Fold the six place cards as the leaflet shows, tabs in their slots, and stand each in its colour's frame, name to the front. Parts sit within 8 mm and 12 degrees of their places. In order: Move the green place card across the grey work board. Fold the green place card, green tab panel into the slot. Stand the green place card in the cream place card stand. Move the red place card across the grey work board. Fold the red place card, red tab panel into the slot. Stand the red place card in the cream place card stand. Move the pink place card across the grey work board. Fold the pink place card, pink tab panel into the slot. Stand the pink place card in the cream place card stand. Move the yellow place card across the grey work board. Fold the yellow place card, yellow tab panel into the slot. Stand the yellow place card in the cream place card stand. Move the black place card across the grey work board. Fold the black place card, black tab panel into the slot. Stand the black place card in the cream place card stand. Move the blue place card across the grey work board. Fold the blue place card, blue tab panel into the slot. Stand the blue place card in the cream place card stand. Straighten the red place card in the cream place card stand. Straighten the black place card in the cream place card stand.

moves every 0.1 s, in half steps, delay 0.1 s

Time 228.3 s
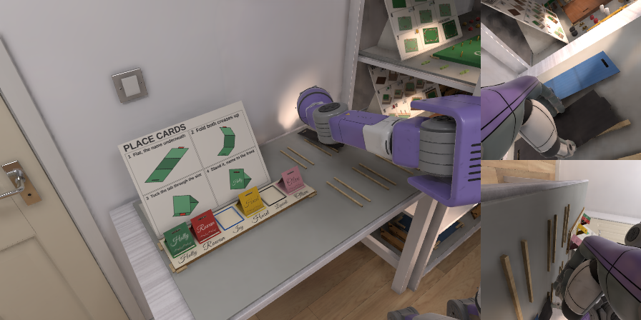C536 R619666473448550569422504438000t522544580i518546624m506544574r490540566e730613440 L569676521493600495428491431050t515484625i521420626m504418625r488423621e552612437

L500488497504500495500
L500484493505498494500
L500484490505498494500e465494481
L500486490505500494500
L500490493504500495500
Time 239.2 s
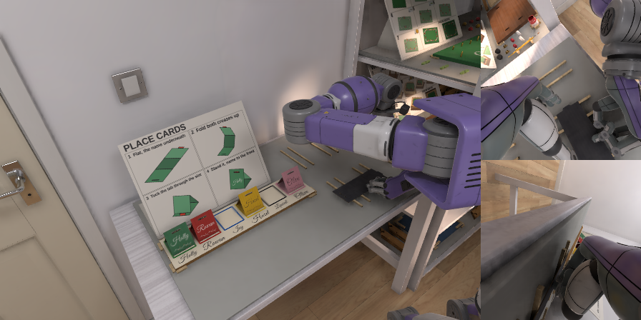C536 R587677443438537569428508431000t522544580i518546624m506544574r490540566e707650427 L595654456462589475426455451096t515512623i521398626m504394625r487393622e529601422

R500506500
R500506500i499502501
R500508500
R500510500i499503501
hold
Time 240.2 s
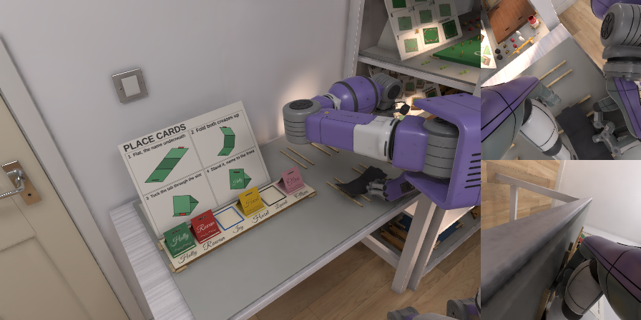C536 R587678443437536569428507431000t522544581i517547624m506544574r490540566e707651426 L595654456462589475426455451096t515512623i521398626m504394625r487393622e529601422

hold
Ri499505502
hold
hold
R498508501i499504501
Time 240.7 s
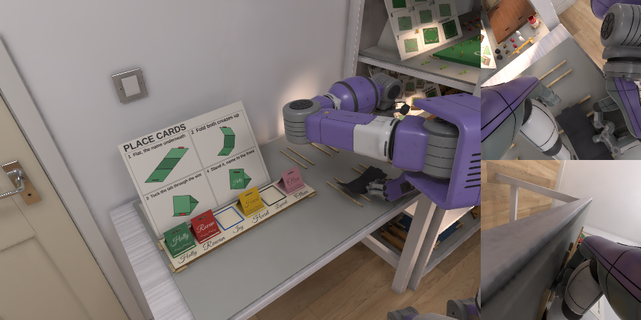C536 R587678443437536569428507431000t522544581i517547624m506544574r490540566e707651426 L595654456462589475426455451096t515512623i521398626m504394625r487393622e529601422

R497508500i499502501
Ri499503501
R499508498
Ri499503501
hold
Ri499504501
Li500497499m500501500r500501500
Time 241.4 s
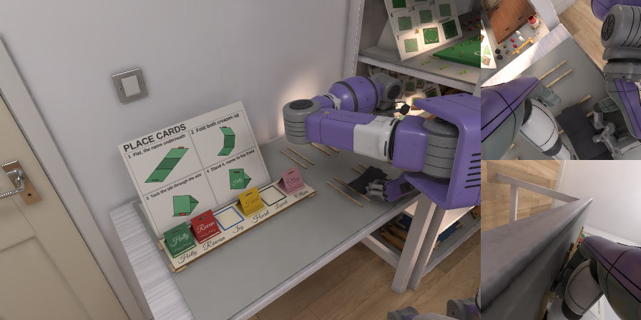C536 R587679443437536569428507431000t522544581i517546624m506544574r490540566e707651425 L595654456462589475426455451096t515512623i521398626m504394625r487393622e529601422

L500504500i500496499m500501500e501494502
Ri499505502 L501508502t500498501i500498500
L501516502498500501500t500497501r500502500
L504530502498500504500t500493502i500504501m500501500r500503500
L504538502498502504500t500498501i500499500
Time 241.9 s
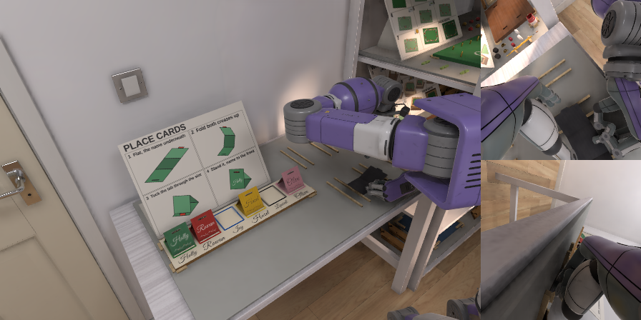C536 R587679443437536569428508431000t522544581i517547624m506544574r490540566e707651425 L595656456462589475426454451096t515510624i521397625m504395625r487395622e529600423

Ri499506502 L502540503498502504500t500495501i500501500m500502500
L500538503498500504500t500502499i500497499m500502500
Ri499507502 L494532502t500498500m500501500
L492524499498500501500t500503500m500501500
L491516494
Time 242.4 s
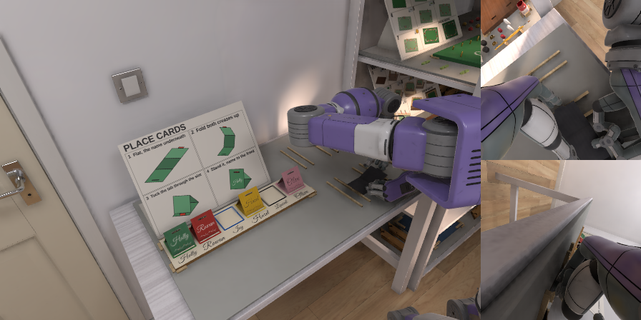C536 R587679443437536569428508431000t522544581i517547624m506544574r490540566e707651425 L595667456458587473427450453093t515507624i521401626m504397625r487397622e532605424

L488508494i500496499
L484500491i501496499
L483494490
L485488489
Ri499507502 L482484488502500499500i500503501
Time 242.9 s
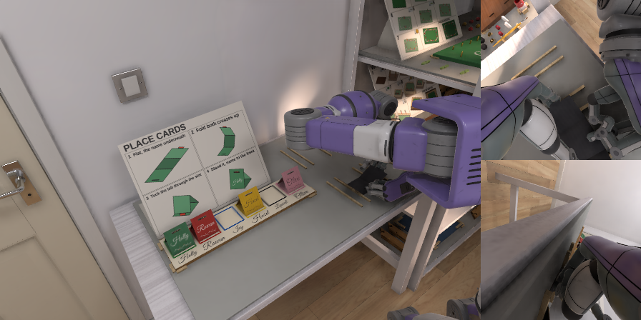C536 R587679443437536569428507431000t522544581i517547624m506544574r490540566e707651425 L592667454458587473427450453096t515508624i521394624m504397625r487397622e529606421

L480484489
L480486489500500497500i500504501
L482488488502500496500
L482490488504500495500i500503501
L480492489504500495500
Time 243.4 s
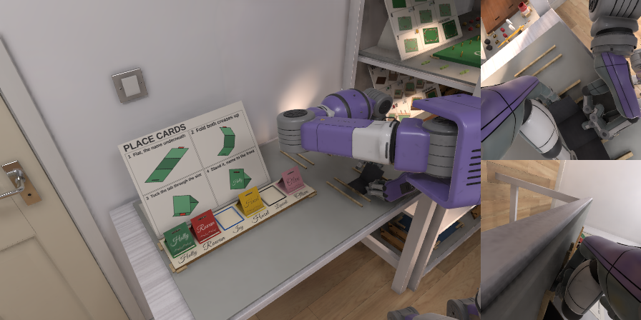C536 R587679443437536569428507431000t522544581i517548624m506544574r490540566e707651425 L587663451461589475426454452096t515509624i521398625m504397625r487397622e524603416

L479496488503500493500
L479500488504500492500
L478502486506500491500
L478504486506500491500
L480508485506500488500i499500500
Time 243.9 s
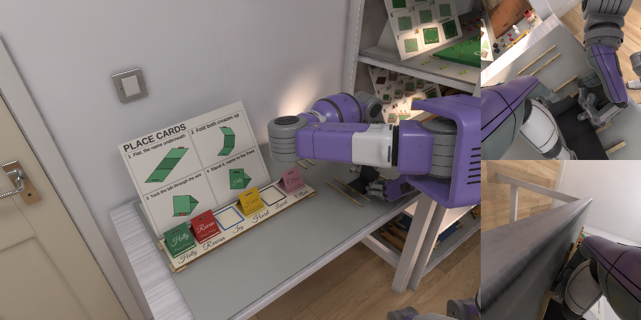C536 R587679443437536569428507431000t522544581i517548624m506544574r490540566e707651425 L582663448468592479423461450096t515509624i521399626m504397625r487397622e518602406

Ri499507502 L481512487508500487500
L481514487508500487500
L478514486510500486500
L479514488510500483500
L483514490510500483500i501500500
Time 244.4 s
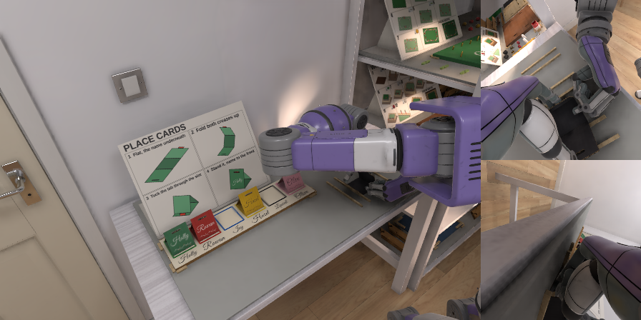C536 R587679443437536569428507431000t522544581i517548625m506544574r490540566e707651425 L577666444479597487419476447096t515509624i520398625m504397625r487397622e512601392

L488512494508500487500
hold
Li500499499
L498500501i500498499
Ri499507502
